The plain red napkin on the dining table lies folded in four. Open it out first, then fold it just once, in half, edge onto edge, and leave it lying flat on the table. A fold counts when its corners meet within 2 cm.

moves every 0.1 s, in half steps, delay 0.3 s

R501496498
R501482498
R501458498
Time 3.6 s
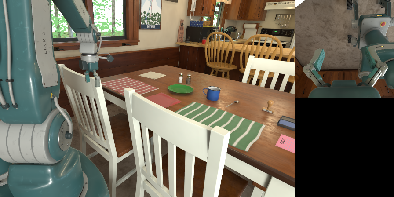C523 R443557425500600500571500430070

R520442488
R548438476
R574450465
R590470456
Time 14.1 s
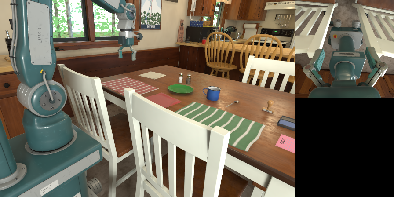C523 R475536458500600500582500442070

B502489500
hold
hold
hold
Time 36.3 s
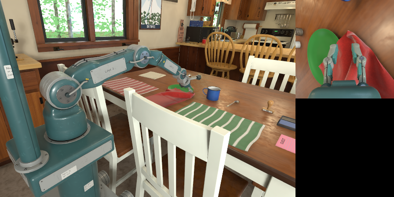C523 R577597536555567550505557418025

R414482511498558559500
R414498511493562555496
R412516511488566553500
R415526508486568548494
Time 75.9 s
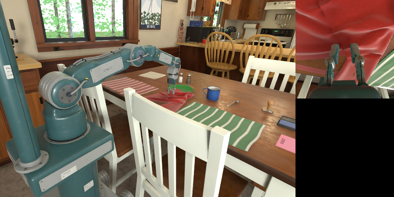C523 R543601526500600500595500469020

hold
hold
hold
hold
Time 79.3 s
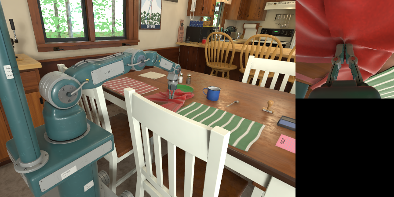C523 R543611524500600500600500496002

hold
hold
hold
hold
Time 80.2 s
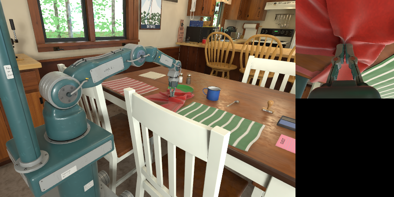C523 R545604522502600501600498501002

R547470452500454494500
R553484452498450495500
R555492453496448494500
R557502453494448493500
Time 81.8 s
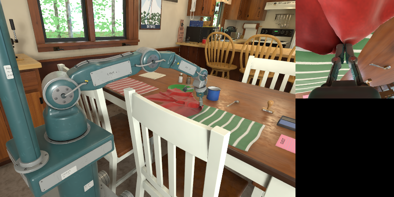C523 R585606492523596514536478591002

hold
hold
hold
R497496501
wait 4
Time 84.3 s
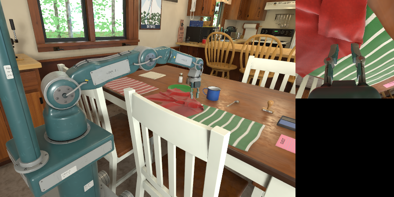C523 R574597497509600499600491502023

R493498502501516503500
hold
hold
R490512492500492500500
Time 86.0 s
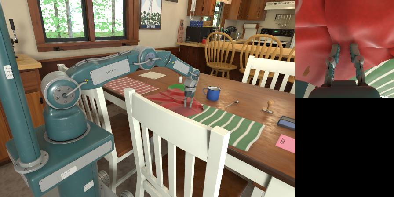C523 R565611494500600500596500473019

R498496499501496498495
R498498499501492498495
R498496499500492500500
R498496499500498500500
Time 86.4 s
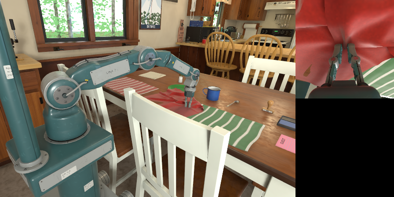C523 R565611494500600500596500471009

R499496497500504500500
R498490499500504500500
R498482499
R498472499
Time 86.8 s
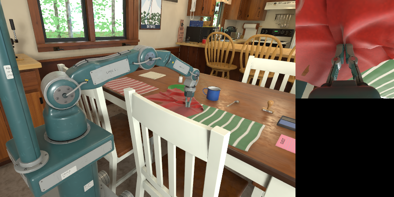C523 R565611494500600500597500475002

R498470499
R498478499
hold
hold
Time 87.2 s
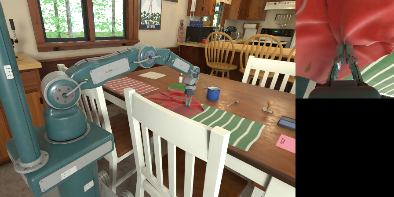C523 R565607494500600500596500474002

hold
R513476501504524495500
R526454504510548491500
R541444505516564487500
R551450507521574485500
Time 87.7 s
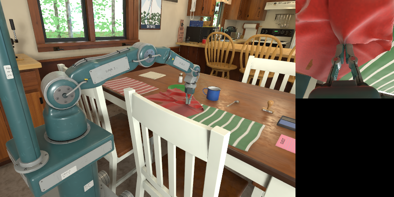C523 R565606494500600500596500474002

R558460505531580482500
R561476504538580480500
R563490503540578481500
R564500501540576481500
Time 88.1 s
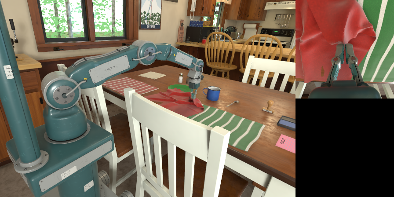C523 R574596496511599509574498433002

R561514498539564483500
R557524497540552486500
R555534496540546486500
R551536496539542487500
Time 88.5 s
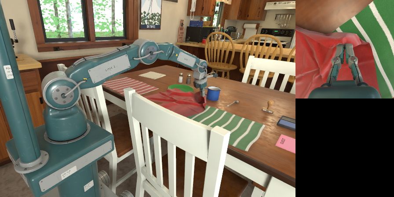C523 R587593497531592522530512405002

R534530494531536493500
R517516494522530500500
R493494495507518509500
R474480494496506516500
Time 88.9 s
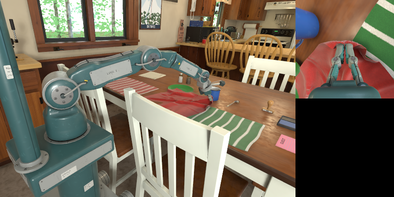C523 R600599496551580531494539408002

R477480498494500510500
hold
R496498499499500502500
hold
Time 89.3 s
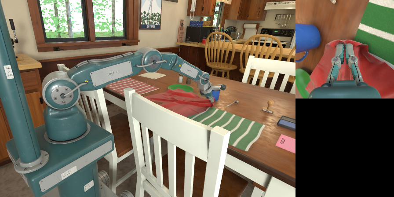C523 R601601495553579530476548416002

hold
hold
R498496499502502501523
R498496499504504501500
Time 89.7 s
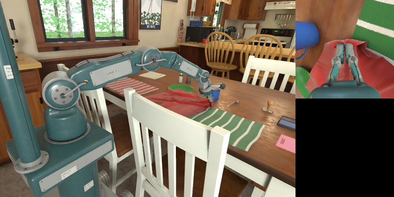C523 R600600495551581529475546415002

R498494499500502500500
R496488499498496499500
R489468496498496499500
R481450493496494499500
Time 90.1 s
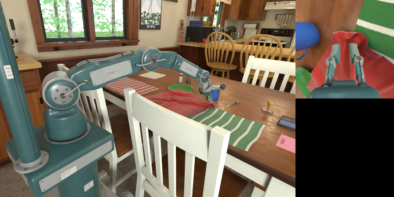C523 R600600495551581529473547416024

R467442498489476500500
R452448503477454504500
R441458509468436505500
R435468513464424505500
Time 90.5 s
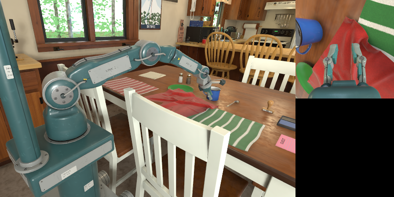C523 R597593494550582529478545413025

R434472515463418507500
R435474513460418508500
R435478513460418508500
R434480515461416506500
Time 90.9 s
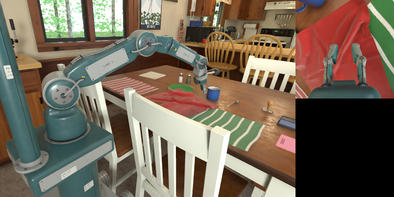C523 R586585496535589530517525405025

R432482514464416505500
R427484517466416504500
R419488520475414503500
R410490523487412501500
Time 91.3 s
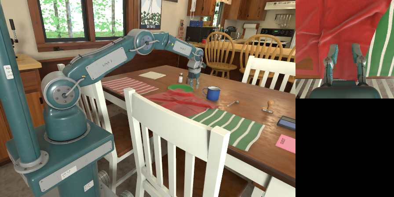C523 R571580500513598516576500435025

R404494525493410502500
R404498527493410502500
R406502527493410502500
R406502526493410502500
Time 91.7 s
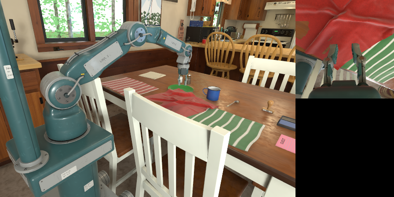C523 R552578504506600506600494496025

R407506524493410502500
R408510522493410502500
R406518521495412502500
R405526519497414501497
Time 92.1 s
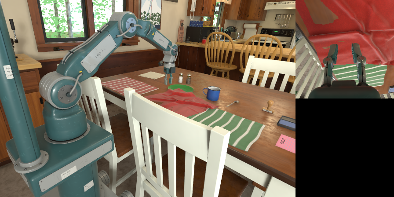C523 R531580510502600503579497561025

R404536516498416499500
R404544514500416500496
R405548512499418502500
R408548509500422500500
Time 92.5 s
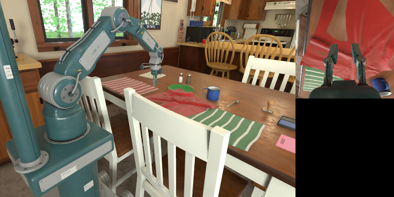C523 R513584515500600500531500595024

R424540507500434500500
R447528505500452500500
R471514502501474503500
hold
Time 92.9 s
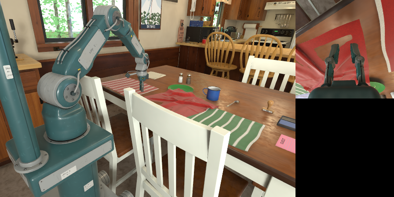C523 R492595518500600500469500595020

R499496497500500500500
hold
hold
hold
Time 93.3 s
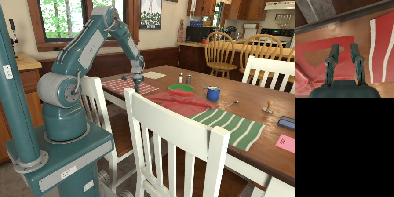C523 R485600519500600500448500585020

hold
R501498498
R503498499
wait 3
R507520498500498500500
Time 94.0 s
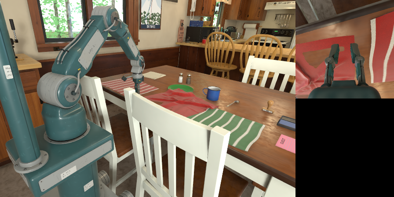C523 R485600519500600500448500585020

R513542501500494500500
R513546501
R508538501502496501500
R504528500
R501518498
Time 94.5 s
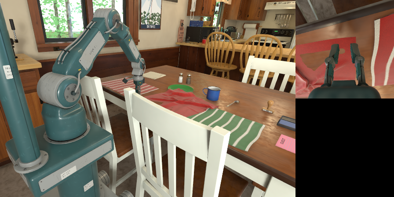C523 R487605519500600499446501584020

hold
R498500499
R498500499500500500497
hold
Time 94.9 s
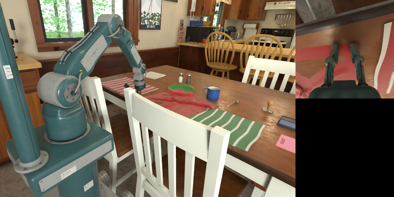C523 R488612519500600500445500583020

hold
hold
R499498497500504500491
R499498497500506500491
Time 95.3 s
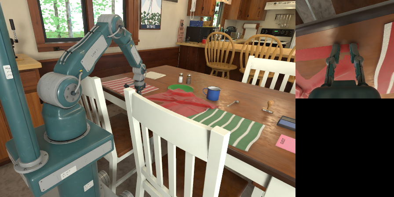C523 R488612519500600500445500583018

R501498498500502500495
R501498498500496500500
R499498497500492500495
R498498499500492500500
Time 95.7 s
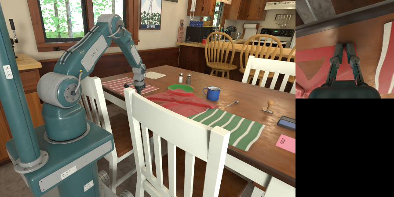C523 R488612519500600500447500585007

R498498499500498500500
R499496497500504500500
R499490497
R501482498
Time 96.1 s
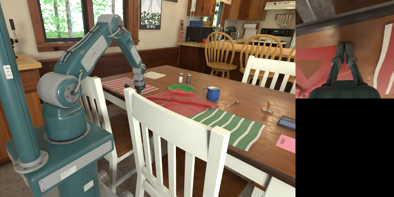C523 R488612519500600500443500582002

R500472500
R500470500
R498480499
R499490497
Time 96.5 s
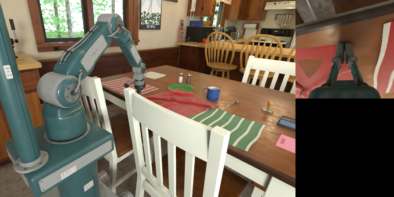C523 R488610519500600500444500583002

hold
hold
hold
R482498491
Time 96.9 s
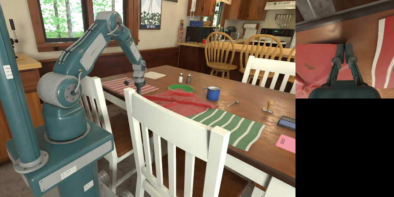C523 R488607519500600500444500583002

R463498485
R452496481
R455492483500498500500
R485472500503498499500
R520448521505500498500
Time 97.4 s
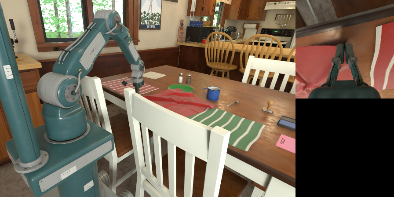C523 R484607518500600500444500583002

R541436531505500498500
R551436535506500496500
R556440539506500496500
R559444542506500496500
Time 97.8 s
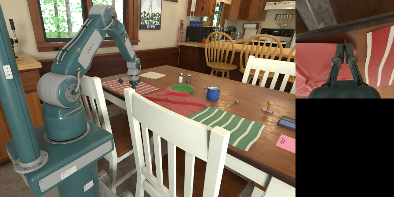C523 R481601518501600502444499583002

R562452544509500495500
R566462545511500494500
R569472548514500491500
R571482549515500489500
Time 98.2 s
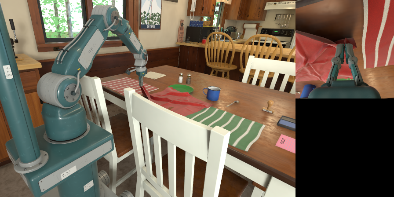C523 R493588527503600506444497583002

R570490551515500489500
R571496549517500489500
R569506548518500488500
R564516546518500488500
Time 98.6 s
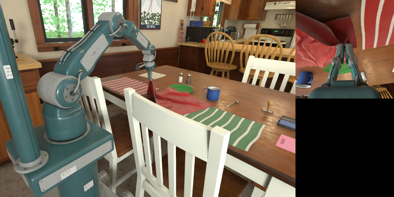C523 R508582538509598515443493582002

R558526540515500489500
R555530536515500489500
R550536537516500487500
R545538533516500487500
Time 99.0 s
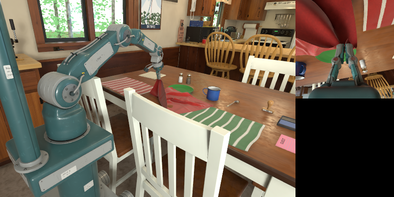C523 R522583548516595525443488581002

R540536529513500490500
R532530521512500492500
R517516511
R505502504
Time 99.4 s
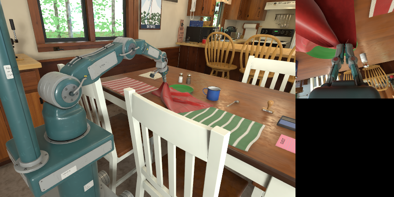C523 R535592558525590536441484580002

hold
hold
hold
hold
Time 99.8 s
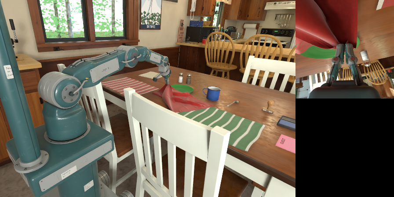C523 R540596561528587541441482579002

R505502504506500496500
R512506513512500492500
R515508517513500490500
R515508517513500490500
R515508517512500492500
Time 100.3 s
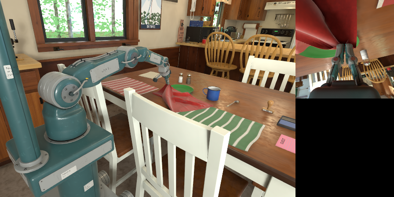C523 R540596562530586542441482578002

R514508514512500492523
R508502507510504497500
R502498501506506502500
R499494497502500501500
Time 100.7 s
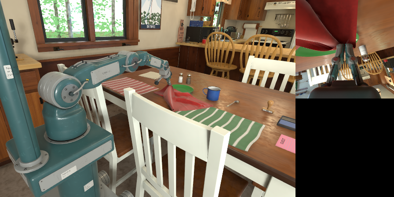C523 R544599566535579550439479577002

R498488495499496497500
R494468489
R489450479498500499500
R485440451490508509500
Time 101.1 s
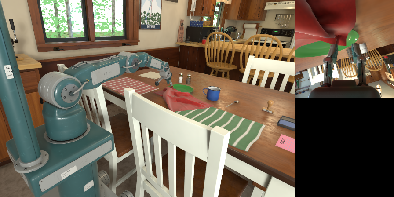C523 R545600567537577552440477576025

R485442423483518521500
R488450403476524529500
R491462391472528534500
R490472389468528537500
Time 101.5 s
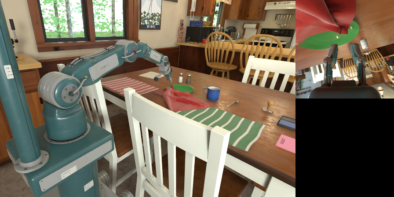C523 R543591562536579549442478578025

R491480387468530537500
R492492388478534530500
R495504386485540522497
R494516388489542517500
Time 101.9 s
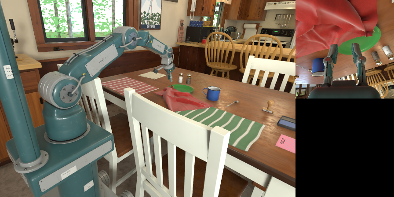C523 R540582536520595523467485593025

R495524391490542513500
R497530393494542510500
R497534393494542510500
R497534393494542510500
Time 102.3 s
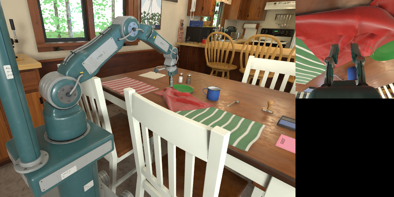C523 R539585512509599509498491600022

R497532398494542510497
R496524417494534509500
R496518438496524505500
R496508466497514503500
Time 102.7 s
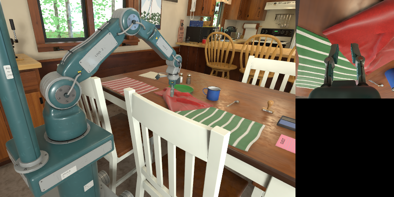C523 R539593489503600503530496595022

R498500489
hold
hold
hold
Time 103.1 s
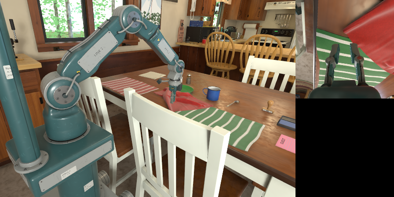C523 R538596478500600500545500589019

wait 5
R504500506501532498500
R510504513501566498500
R514506514500578500500
R514506514500580500500
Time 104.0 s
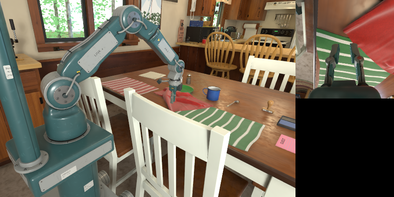C523 R539596478500600500548500588019

R514504514500580500500
R515504512500580500500
R516504513500580500500
R516506515501580498500
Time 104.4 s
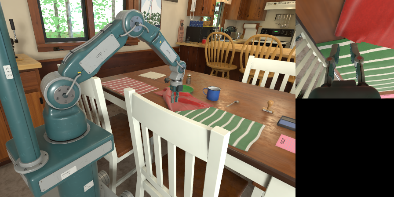C523 R541598481500600500585500552019

R514504514501580498500
R512504513500580500500
R514504514500578500500
R514504514501572498500
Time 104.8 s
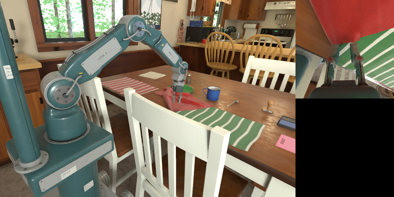C523 R545600485500600500599500486019

R508502507501546498500
hold
hold
hold
